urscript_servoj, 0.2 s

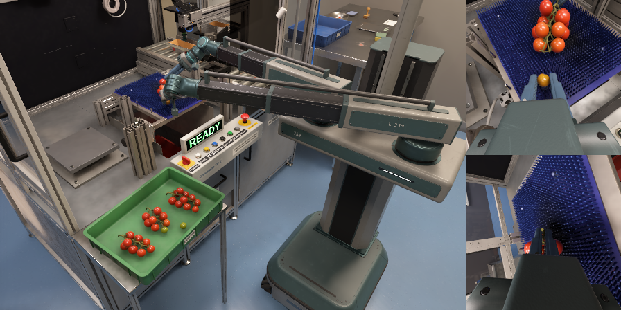R joints 94 116 116 47 -62 19, 150 -925 244, 61 -51 -60, -52 32 -79, 4. L joints -68 219 229 41 -61 -61, 289 -774 229, -35 -66 -67, -88 47 0, 21. Torso joints 645. Camera 1085 240 935, -61 -49 -62, -63 77 0
servoj([1.6432, 0.116, 0.116, 0.8194, -1.0849, 0.3232]) # right
rq_move(242) # right
servoj([-1.1815, 0.219, 0.229, 0.7127, -1.0732, -1.0720]) # left
rq_move(187) # left
set_torso([0.645])

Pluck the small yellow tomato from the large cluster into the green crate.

servoj([1.6446, 0.116, 0.116, 0.8163, -1.0769, 0.3322]) # right
rq_move(237) # right
servoj([-1.1801, 0.215, 0.225, 0.7142, -1.0583, -1.0621]) # left
rq_move(197) # left
